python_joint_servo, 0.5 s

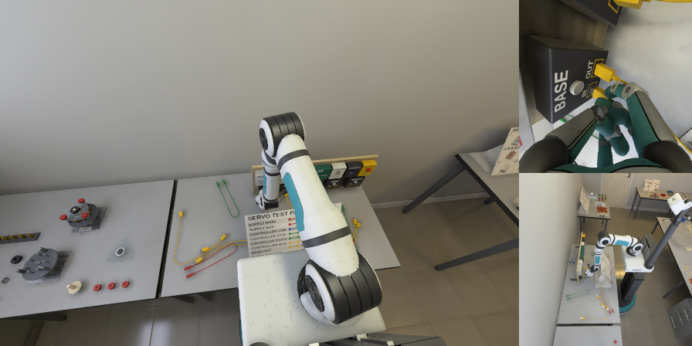R joints -11 66 114 10 -32 -141, 560 70 866, 52 0 -85, -67 62 -41, 21, tips 0 32 87, 12 -5 145, -2 -9 125, -10 11 145, 17 5 104. Torso joints 911. Base. Camera 15 177 1848, 59 -9 -80, -14 -99 0
arm.servo_j([-0.184, 1.151, 1.996, 0.181, -0.552, -2.463])
arm.gripper.move(0.021)
arm.move_thumb(0.000, 0.032, 0.087)
arm.move_index(0.012, -0.005, 0.145)
arm.move_middle(-0.002, -0.009, 0.125)
arm.move_ring(-0.010, 0.011, 0.145)
arm.move_little(0.017, 0.005, 0.104)
torso.move(0.911)
base.move(0.000, 0.000, 0.000)

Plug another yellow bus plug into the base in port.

arm.servo_j([-0.179, 1.148, 1.976, 0.184, -0.532, -2.471])
arm.gripper.move(0.019)
arm.move_thumb(0.000, 0.029, 0.100)
arm.move_index(-0.005, 0.003, 0.133)
arm.move_middle(-0.012, -0.017, 0.107)
arm.move_ring(0.003, -0.003, 0.133)
arm.move_little(0.020, 0.006, 0.094)
